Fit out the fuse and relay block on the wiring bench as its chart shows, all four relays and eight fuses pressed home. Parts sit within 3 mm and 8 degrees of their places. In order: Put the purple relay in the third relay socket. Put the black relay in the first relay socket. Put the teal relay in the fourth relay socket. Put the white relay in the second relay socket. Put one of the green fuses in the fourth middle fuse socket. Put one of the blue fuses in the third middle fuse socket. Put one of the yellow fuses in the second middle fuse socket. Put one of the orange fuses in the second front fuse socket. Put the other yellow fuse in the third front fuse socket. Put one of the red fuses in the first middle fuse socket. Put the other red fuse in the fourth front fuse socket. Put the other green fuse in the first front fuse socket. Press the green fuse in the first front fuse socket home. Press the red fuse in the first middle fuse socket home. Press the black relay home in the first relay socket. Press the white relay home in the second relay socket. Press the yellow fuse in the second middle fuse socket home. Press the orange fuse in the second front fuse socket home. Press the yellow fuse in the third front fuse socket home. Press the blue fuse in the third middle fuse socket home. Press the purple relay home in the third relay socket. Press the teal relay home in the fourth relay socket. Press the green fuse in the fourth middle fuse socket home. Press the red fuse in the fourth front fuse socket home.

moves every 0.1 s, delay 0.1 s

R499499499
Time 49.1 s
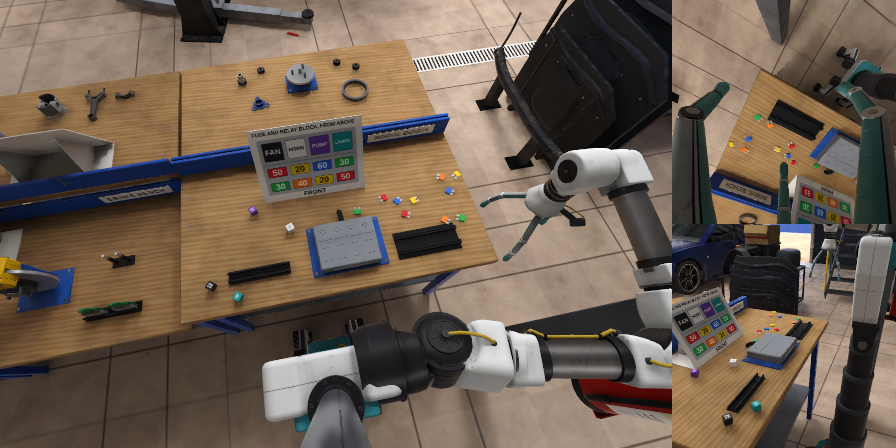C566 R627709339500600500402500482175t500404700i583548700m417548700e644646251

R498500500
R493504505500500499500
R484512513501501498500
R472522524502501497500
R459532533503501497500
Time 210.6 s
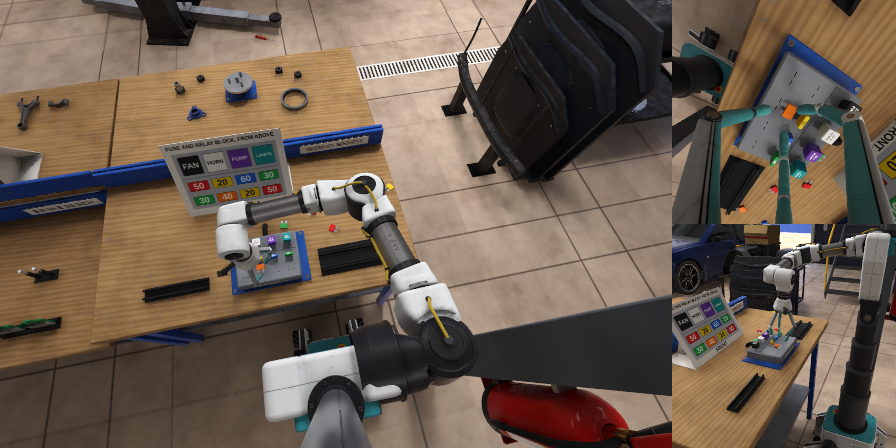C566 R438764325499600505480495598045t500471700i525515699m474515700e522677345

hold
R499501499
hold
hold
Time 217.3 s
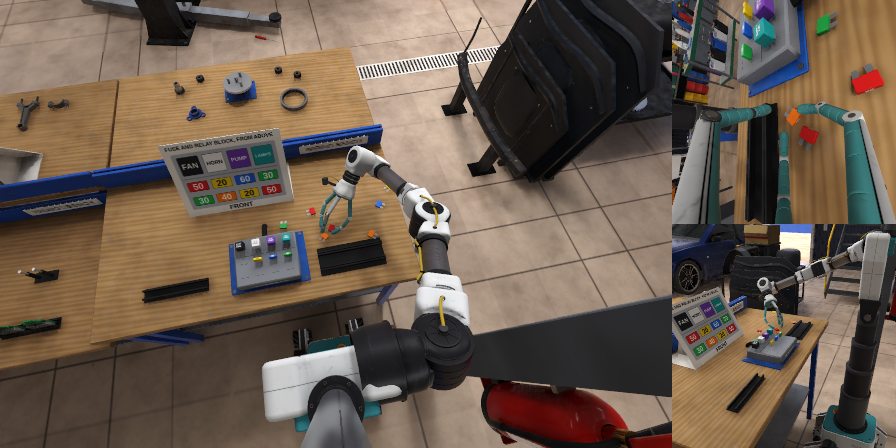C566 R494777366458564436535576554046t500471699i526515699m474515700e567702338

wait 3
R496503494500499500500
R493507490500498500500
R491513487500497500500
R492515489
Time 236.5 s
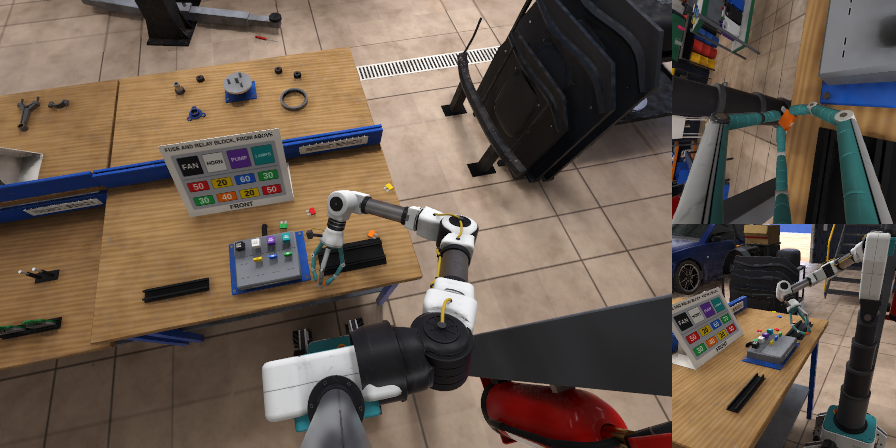C566 R490773315476567430520574564021t500488696i519505698m482505698e586705330

R459480495538494502500
R453483493543492502500
R450486493546491501500
R448488494547490500500
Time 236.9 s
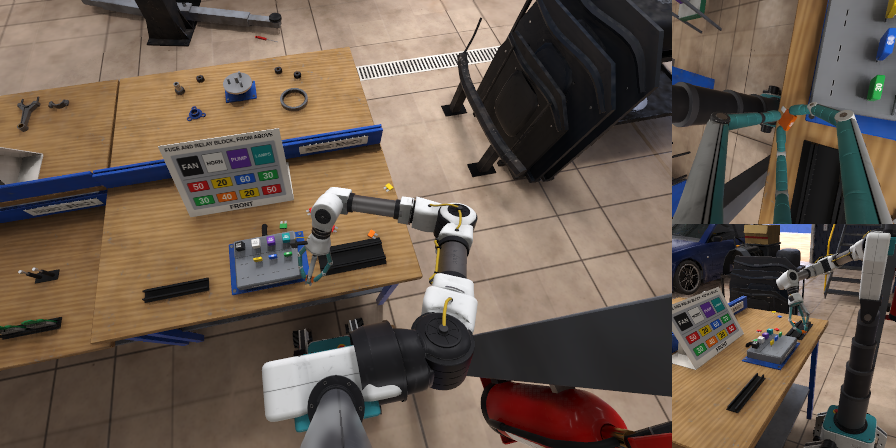C566 R479768316478588458513546588021t500488696i518505698m482505698e582698336

R447490494547490498500
R447493494547489497500
R447495494547489495500
R447497494546490494500
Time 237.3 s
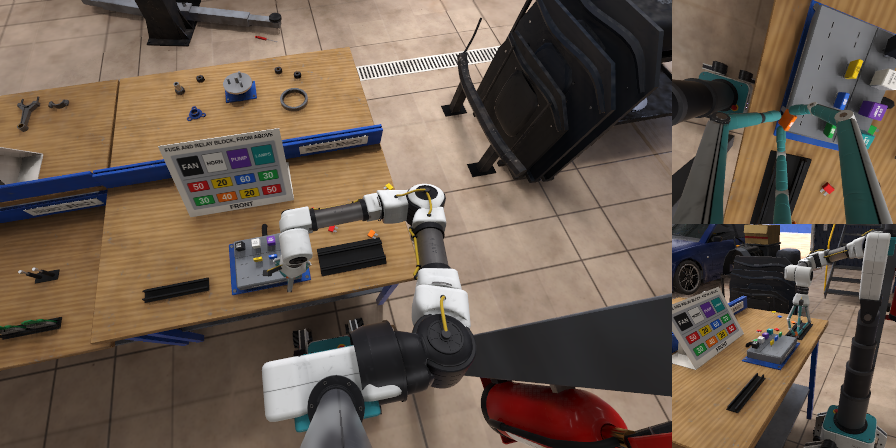C566 R462766318482598506502495600021t500488696i519505698m482505698e557689346

R449499494544491493500e378478483
R452502494541492492500e383476472
R458504496533494493500
R465506497523496495500
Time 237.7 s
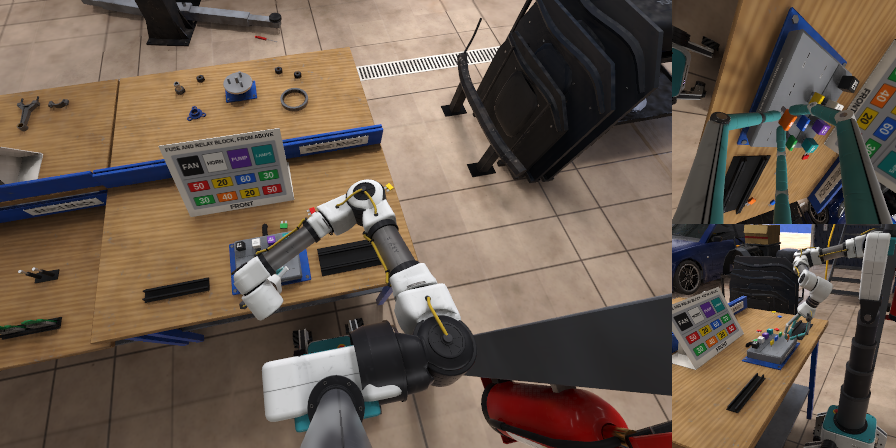C566 R447765320486585551489448585021t500488696i519505698m482505698e519682343

R478508499513498497500
R490510499
R497509499
R500506499
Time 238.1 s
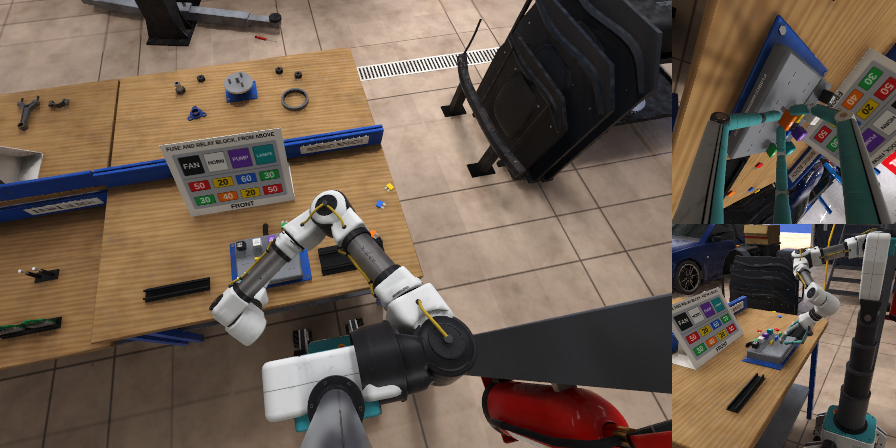C566 R439767321488573567483432572021t500488696i519505698m482505698e503681335

R500503499
hold
hold
hold
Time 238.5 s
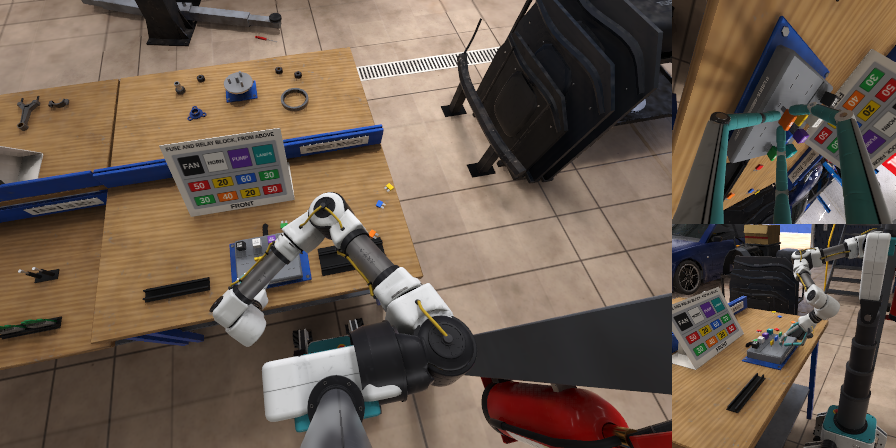C566 R438769321488573567483432571021t500488696i519505698m482505698e502682334

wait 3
R500498499
R500496499t500497501i489500497m510500497
R500495499t500488503i499505500m500506500
R499494499t500480503i509511501m491511501
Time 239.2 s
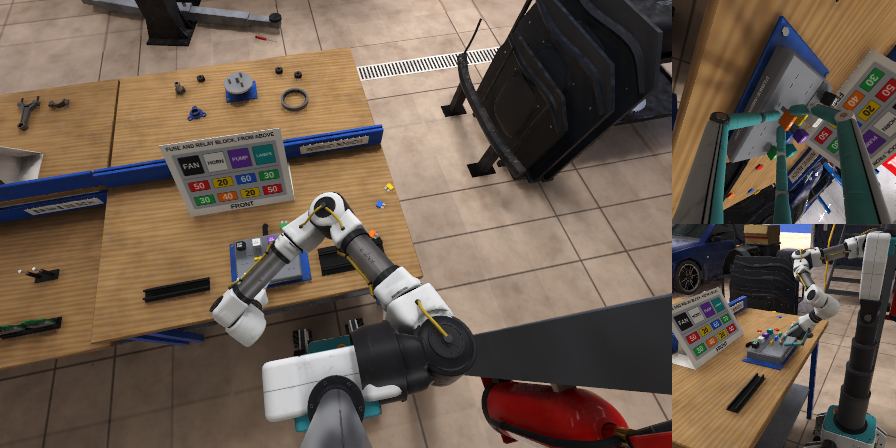C566 R438768321488573567483432572023t500486697i519505698m481506698e502682334

R499491499t500483502i511511501m489510501
R499489500i510507501m491507501
R499491499i504503500m496502500
Ri501500500m499500500
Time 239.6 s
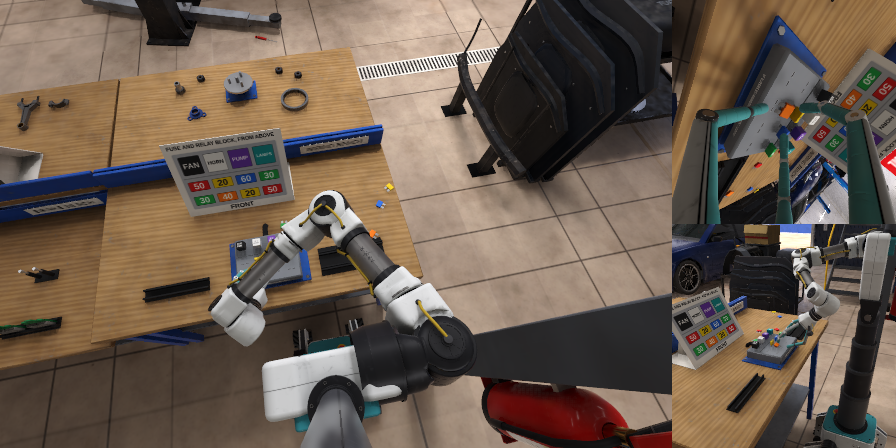C566 R438766321488573567483432571056t500466699i530517699m470518699e502681335

R500498499
hold
R500499499
hold
R499497500498500500500t500505500i496498500m504498500
R498493503493500499500
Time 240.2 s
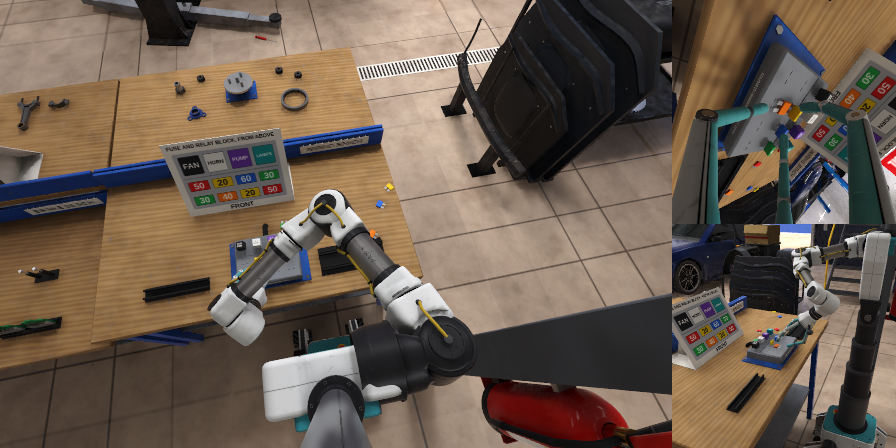C566 R438765321488573567483432572056t500466699i530517699m470517699e502680335

R498491507486501498500t500500501i499500500m501500500
R498490511477501496500t500504499i494497499m506497499
R498492514469501495500t500501500i499499500m501499500e545501522
R497493517463500494500t500505499i496497499m504497499e548507519
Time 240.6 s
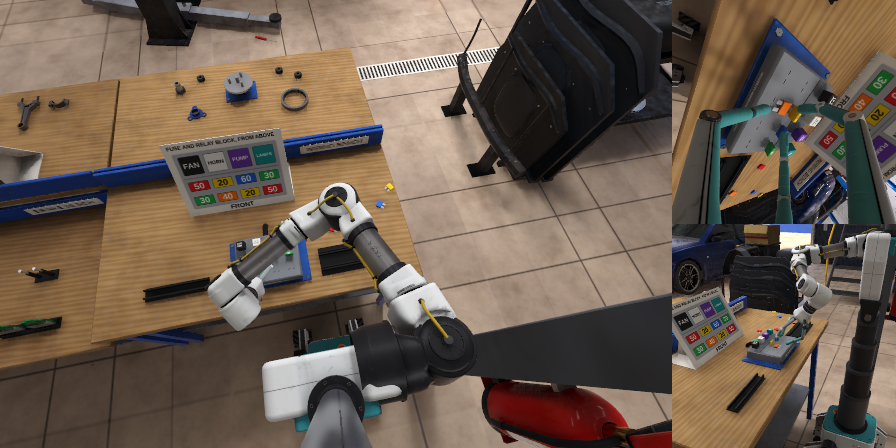C566 R438764323491584553482446582044t500472699i524514699m476514699e507678339

R496495517462500494500t500499501i502501501m499501501e543514514
R495497517464500495500m499501501
R496502513471501497500
R497505510480501498500t500499500
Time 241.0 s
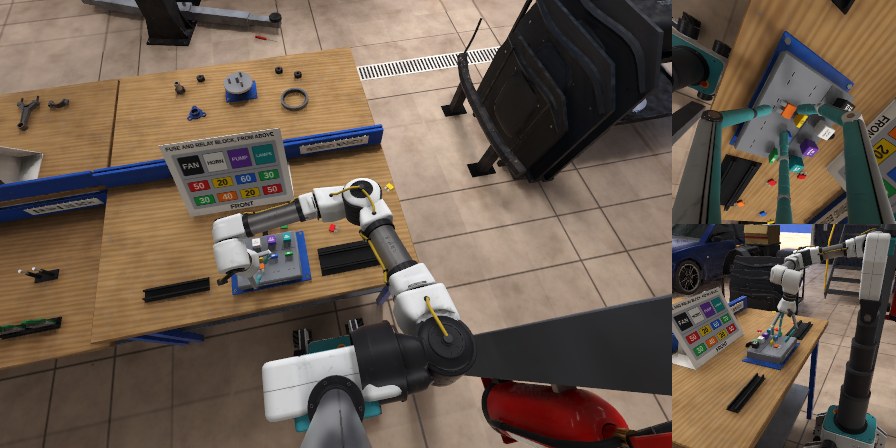C566 R437763325498599515480485597045t500471700i525514700m475515700e521681343

R498506505489500499500
R498504502
hold
hold
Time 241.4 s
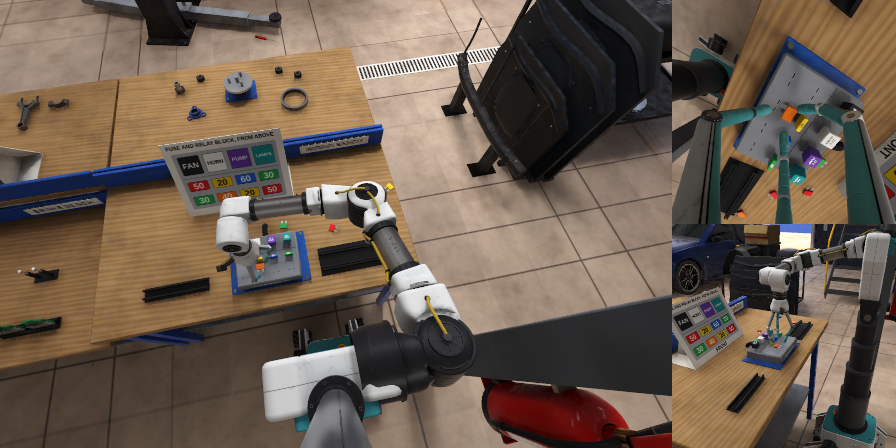C566 R437765326499600501480499598046t500471700i526515700m475515700e524685343

R500500499500500500500
hold
hold
hold
R499504498
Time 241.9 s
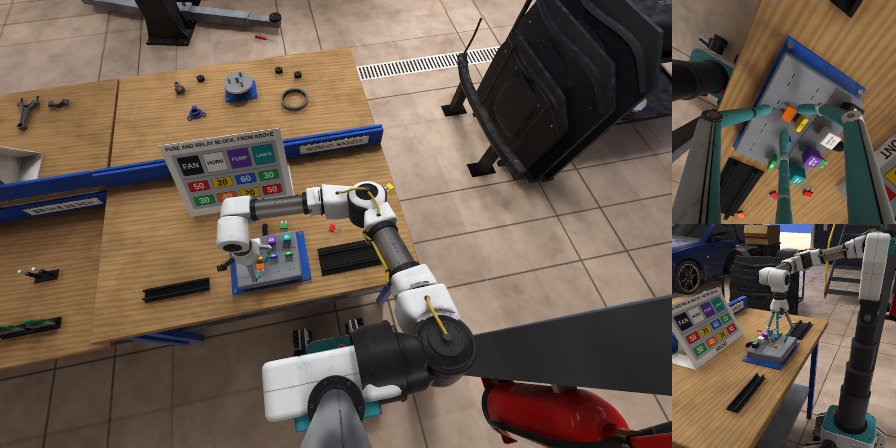C566 R437765326499600501480499598046t500471700i526515700m475515700e524685343

R499509497500501499500
R499515497
R499518498
R499517499
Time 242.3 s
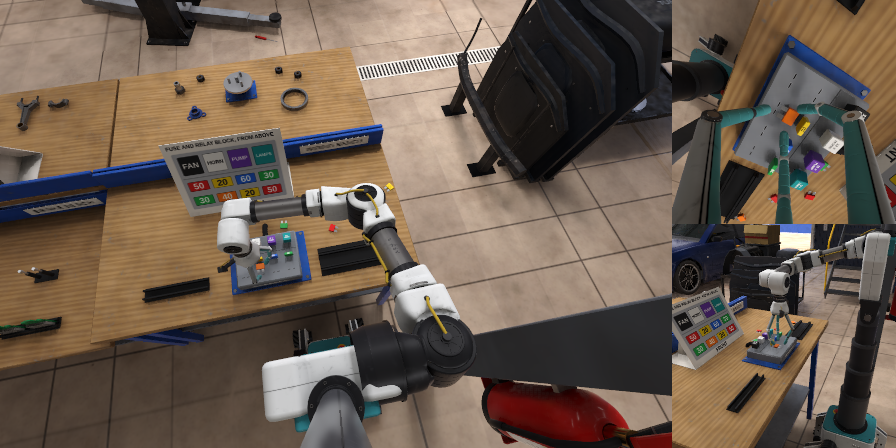C566 R437769326500600500481500598046t500471700i526515700m475515700e523686343

R499514500t500504500i497498500m503498500
R499510499t500509500i492496500m508495500
R499507498t500502499i498499499m502499499
R500503498t500506498i492495498m508496498
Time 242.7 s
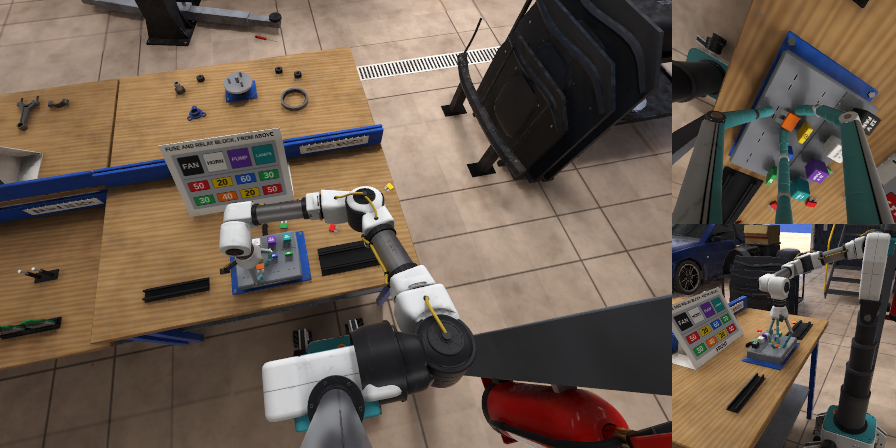C566 R437773326500600500481500598034t500477700i521512700m480511700e523688342

Rt500510497i488493496m513493496
R501502499t500513497i484491495m516491495
hold
R500502498
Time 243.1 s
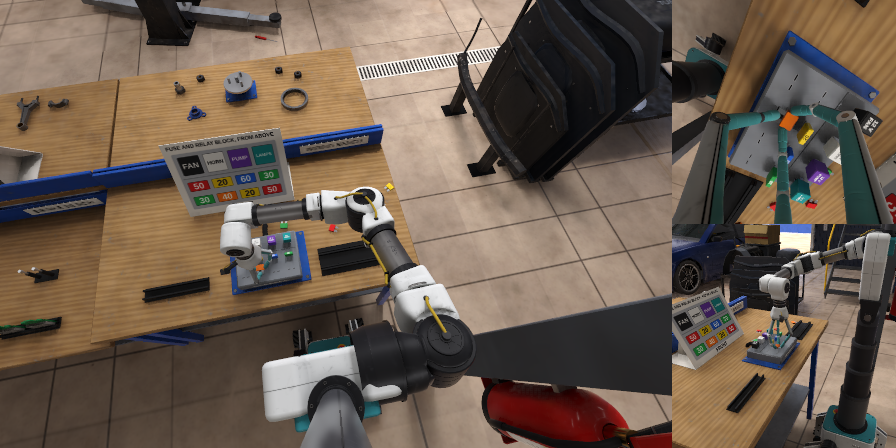C566 R437774326500600501481499598021t500488696i519507698m482507698e523689342

R500501498500500500500
R499499498
R500496498
R500491499
R500487499
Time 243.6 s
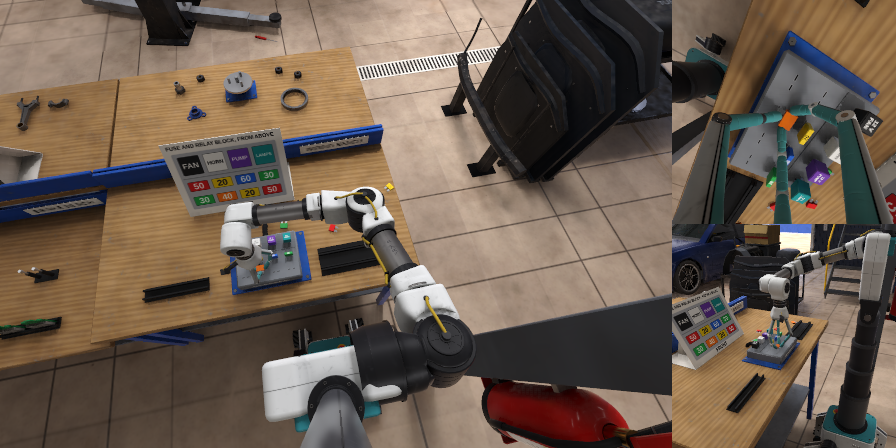C566 R437774326500600501481499598020t500490696i519506698m482506698e523689342

R500488499
hold
hold
hold
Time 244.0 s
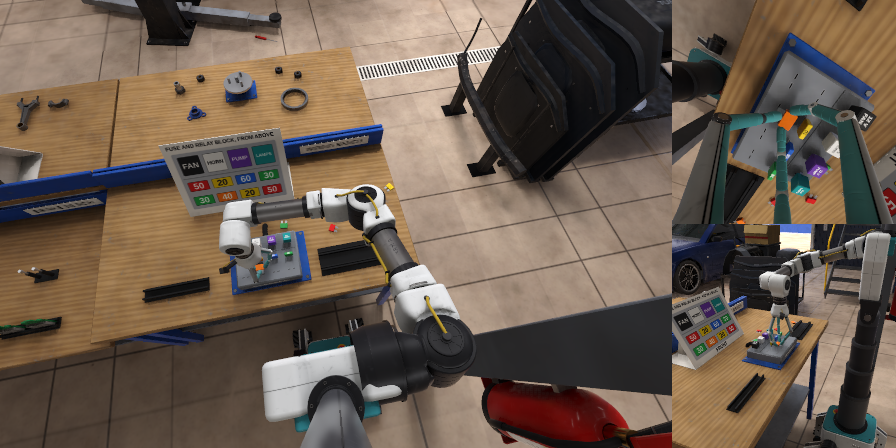C566 R437771326500600501481499598020t500490696i519506698m482505698e524687343

hold
R503490502500502500500
R510482507500504500500
R523476516500509500500
R537477524500514500500
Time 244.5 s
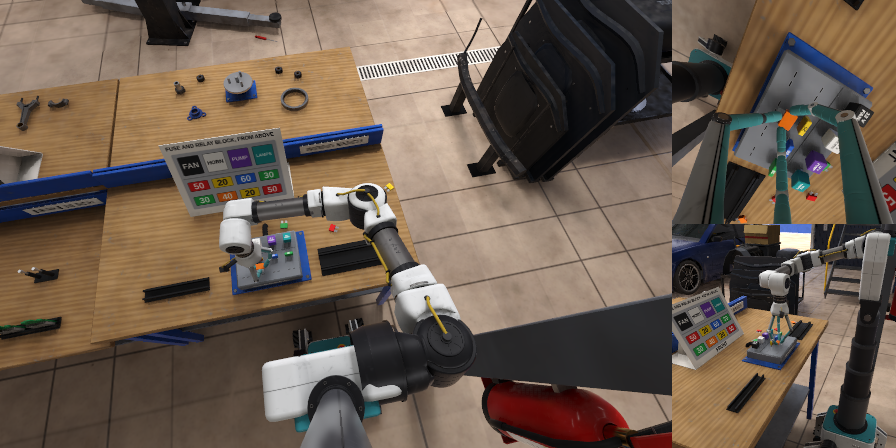C566 R438768327500600500482499598020t500490696i519506698m482505698e525686343

R550482531500519500500
R558488536500521500500
R563495539500523499500
R564502540500523499500
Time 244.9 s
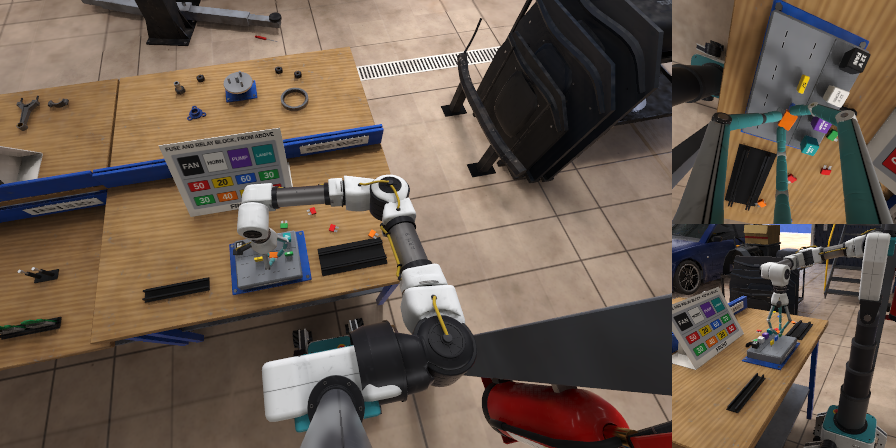C566 R452762336499600501501499600020t500490696i519506698m482505698e541682348

R563511540500524499500
R561518539500524500500
R558528538500524499500
R553535536500523499500
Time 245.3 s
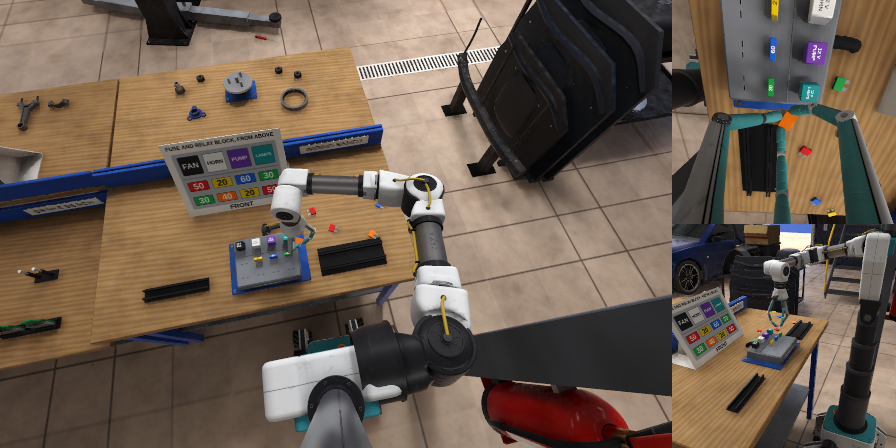C566 R473765349500600501528500596020t500490696i519506698m482505698e561682347

R542542528500520499500
R530544519500517500500
R518538510501512500500
R509529505
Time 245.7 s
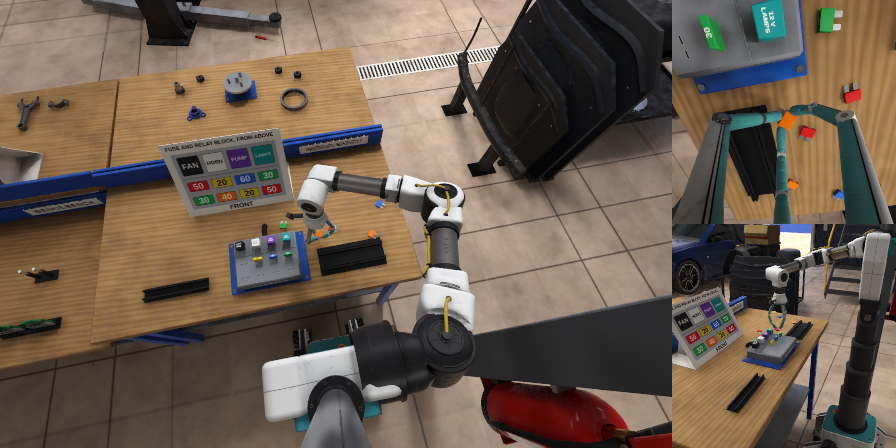C566 R488777360500600500550500587020t500490696i519506698m482505698e573687343

R502518500
R500510499500501500500
Rt500495501i491500498m510500498
R499499499t500487503i500505501m500505501
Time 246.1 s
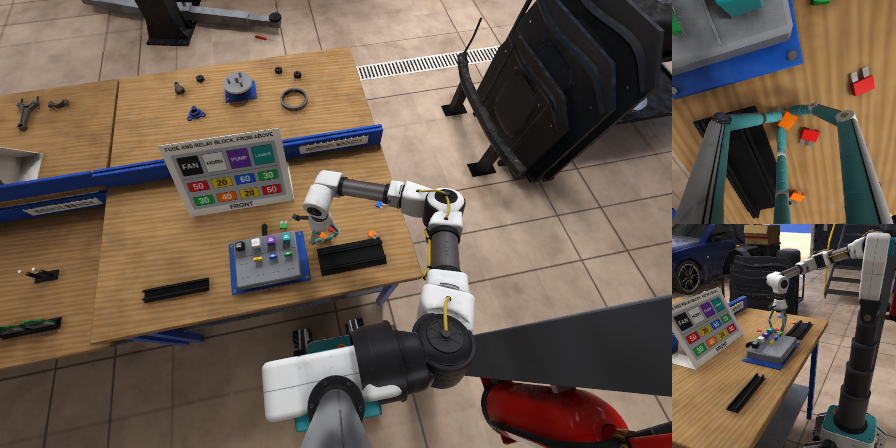C566 R490786361500600501555499584020t500490696i519506698m482505698e574691342

R499497499t500483504i506508502m494509502
R499495499t500487502i507508501m493508501
R499491499
R500486499499500500500i502502500
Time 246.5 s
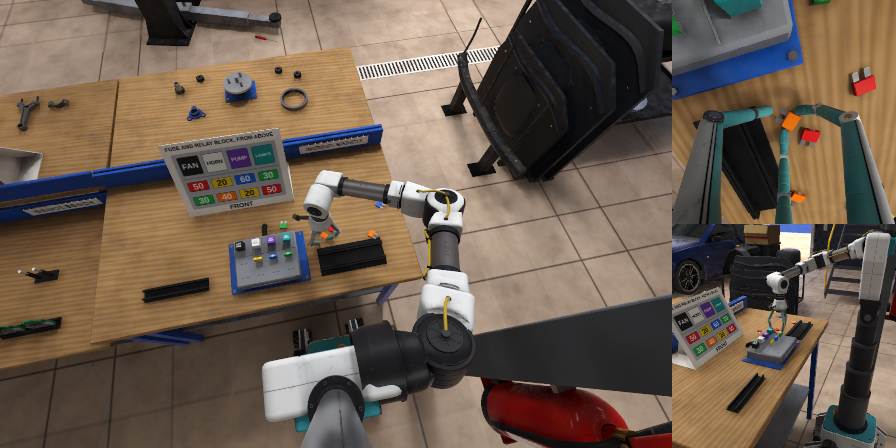C566 R490785361500600500555500583042t500472700i524513699m477514700e574691342

R502483502494500504500
R504482504487500508500
R507484509478500514500
R508487512471500519500
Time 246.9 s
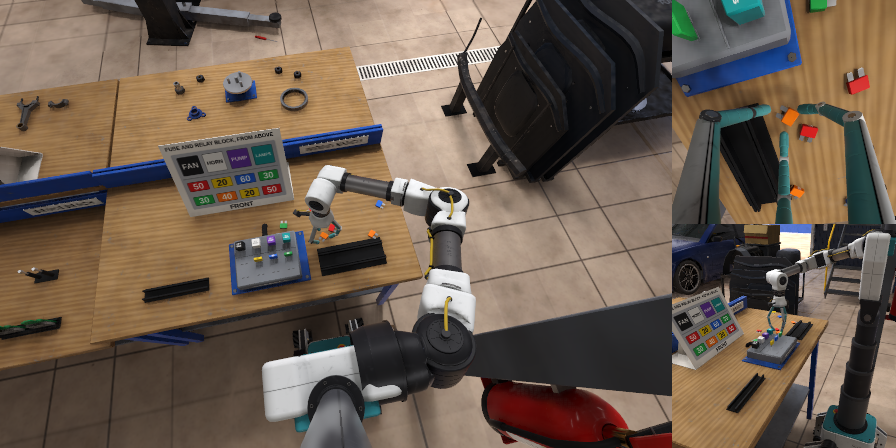C566 R491781361497600495555506583047t500470699i526515699m474515700e577690342

R510491516466500523500
R511495518464501525500i500499500
R510498517466501524500
R508501515470501522500
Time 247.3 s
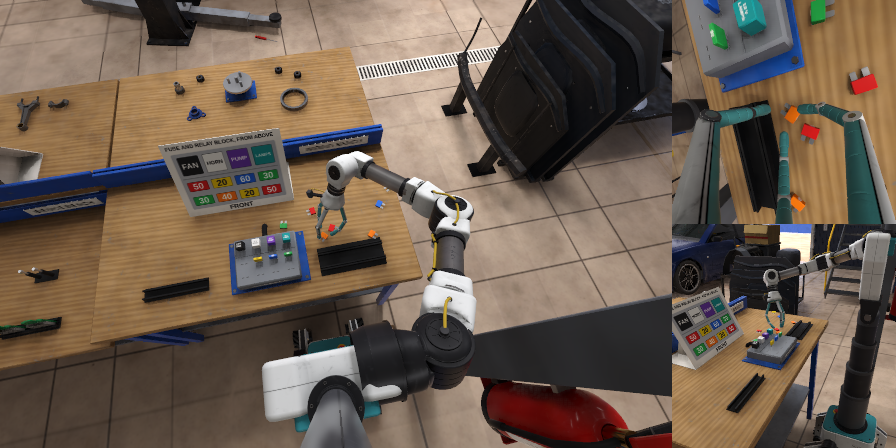C566 R492777364475588460549547573047t500470699i526515699m474515700e579696338

R506504511479500516500
R504507507487500510500
R502506503
hold
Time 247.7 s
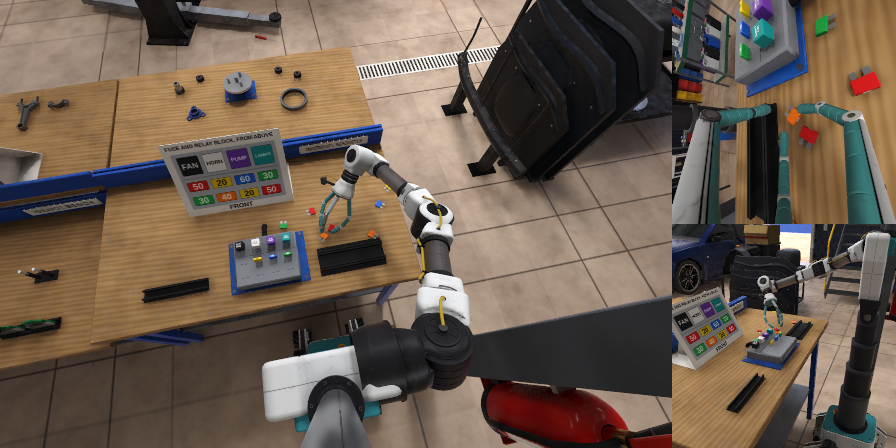C566 R493777366458566438537575555047t500470699i526514699m474515700e568703338

hold
hold
hold
hold
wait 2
